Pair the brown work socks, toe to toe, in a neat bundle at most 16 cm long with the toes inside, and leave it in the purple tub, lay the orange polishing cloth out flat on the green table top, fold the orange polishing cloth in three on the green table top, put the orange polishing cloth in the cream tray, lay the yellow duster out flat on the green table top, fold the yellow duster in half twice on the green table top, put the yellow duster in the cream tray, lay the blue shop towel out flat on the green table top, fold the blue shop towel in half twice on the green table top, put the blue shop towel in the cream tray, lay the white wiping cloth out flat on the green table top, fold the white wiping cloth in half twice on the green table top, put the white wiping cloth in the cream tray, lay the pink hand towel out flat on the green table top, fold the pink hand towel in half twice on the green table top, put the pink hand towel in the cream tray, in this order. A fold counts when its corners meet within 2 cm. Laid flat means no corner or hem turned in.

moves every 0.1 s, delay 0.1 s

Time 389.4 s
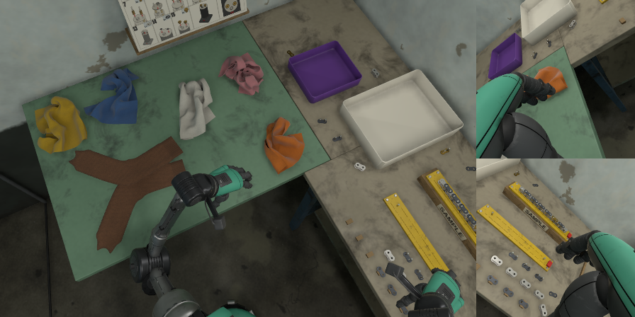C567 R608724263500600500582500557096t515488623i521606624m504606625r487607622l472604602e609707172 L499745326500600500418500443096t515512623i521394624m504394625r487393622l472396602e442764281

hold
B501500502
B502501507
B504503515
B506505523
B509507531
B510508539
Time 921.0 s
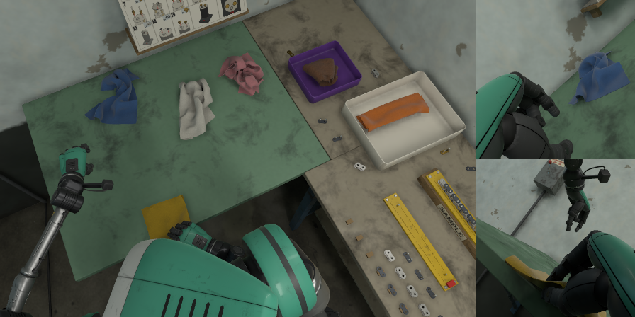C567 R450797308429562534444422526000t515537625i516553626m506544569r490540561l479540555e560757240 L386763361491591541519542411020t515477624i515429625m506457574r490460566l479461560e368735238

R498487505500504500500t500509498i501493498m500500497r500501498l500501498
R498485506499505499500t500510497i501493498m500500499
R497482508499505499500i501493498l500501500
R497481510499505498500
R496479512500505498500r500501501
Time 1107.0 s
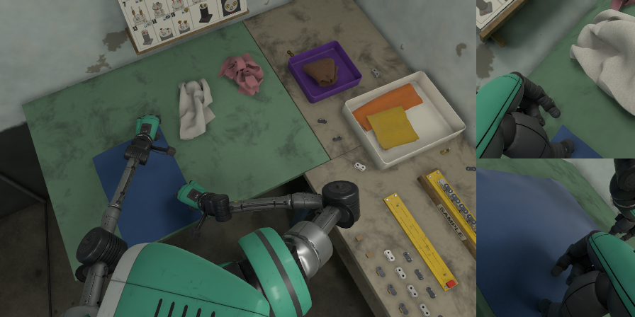C567 R460797336483598511418479553021t513520625i515569625m506543574r490541566l479539559e571733317 L430796405502593537495537407020t516478625i515431625m506456574r490460566l478461559e416734285

R500488500t501503500 L500487496t499499500
R500489499500500499500t502504500 L499487491499500500500t499497499
R501491499499500498500 L497487484497500500500
R502493499498500497500 L493487473496500500500
R502494499 L491487463496500500500
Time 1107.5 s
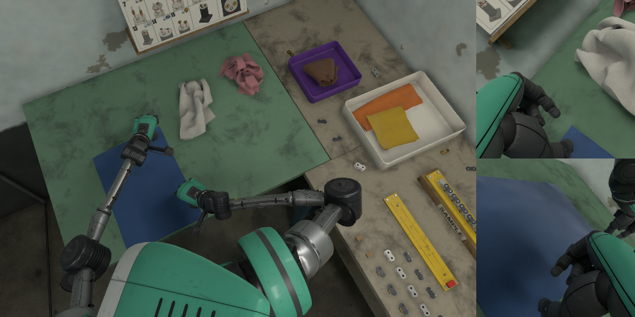C567 R461792336485598510418482554018t515523625i515569625m506543574r490541566l479539559e572731319 L429789398501594535495535406018t515476625i515431625m507456574r490460566l478461559e403738279

R502493498499500498500 L489488453496500500500
R503494497498500497500 L488489447495501500500
R503494497498500497500 L488491443495501500500e458506460
R504496498498500497500 L489493442495501500500
R504497498 L491495444495500500500
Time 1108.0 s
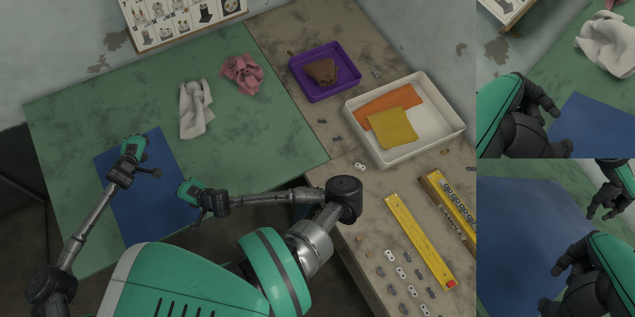C567 R462789334489599507417487554018t515523625i515569625m506543574r490541566l479539559e572729319 L423784372501596529495529404018t515476625i515431625m506456574r490460566l478461559e383744259

R504498497498500497500 L491497448494500500500
R503499497498500497500 L492498452493500500500
R503499497497500496500 L493500455492501500500
R504500496497500496500e498496505 L494501457491501500500e481491476
R504500496497500496500 L494502458491500500500
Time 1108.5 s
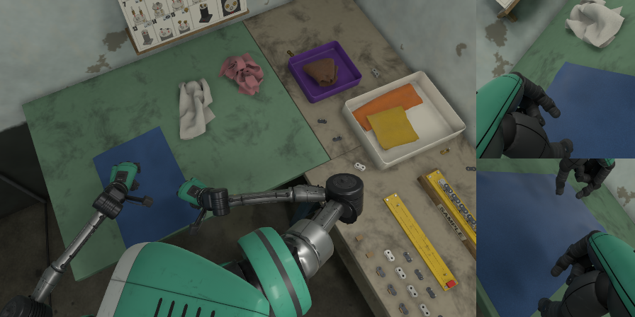C567 R465789333494600503416493554018t515523625i515569625m506543574r490541566l479539559e572727321 L420783348501598519495519402018t515476625i515431625m507456574r490460566l478461559e372742243

R504500496497500496500 L494501458491500500500
R504500495497500495500 L494502458491500500500
R505500494498500495500 L495503458491500500500
R505500493498500496500 L496504458491500501500
R505500494497500496500 L496505457491501501500
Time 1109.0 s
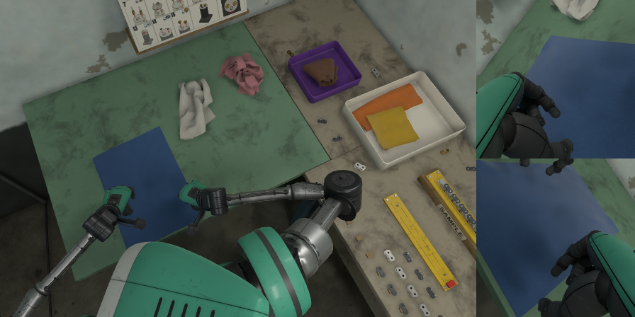C567 R467789330502600499416502555018t515523625i515569625m506543574r490541566l479539559e571727322 L417784326500600505495505400018t515476625i515431625m507456574r490460566l478461559e365738230

R505500494497500496500 L497506457491501500500
R506501494497500496500 L497507457491500500500
R506501492497500496500 L497509457491500500500e492484476
R506501492497500495500 L497510457491500501500
R505501492498500496500 L498510461492500501500
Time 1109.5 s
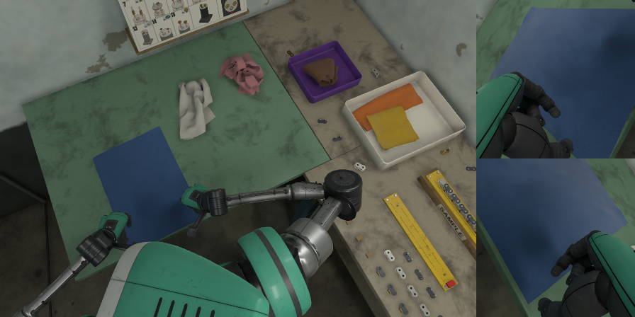C567 R470789326509599494417511554018t515523625i515569625m506543574r490541566l479539559e571726322 L416788304499600491495491401018t515476625i515431625m507456574r490460566l478461559e361731217

R503501495498500497500 L499508474495500500500
R502500498499500499500
hold
hold
hold
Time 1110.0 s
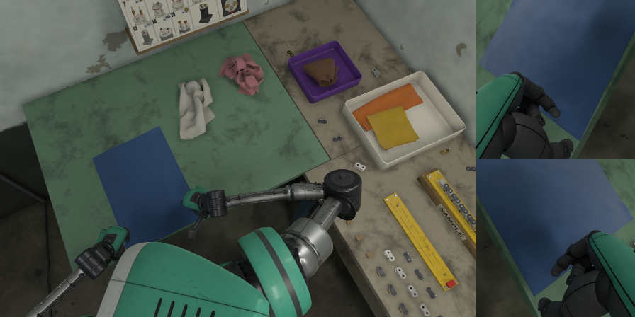C567 R471789325511599493417514554018t515523625i515569625m506543574r490541566l479539559e571726322 L415790297499599486495486401018t515476625i515431625m507456574r490460566l478461559e361729214

hold
hold
L500499500
hold
L501499500
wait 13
R499506501 L500505499
R499512503 L500511499
R500514503 L500514500
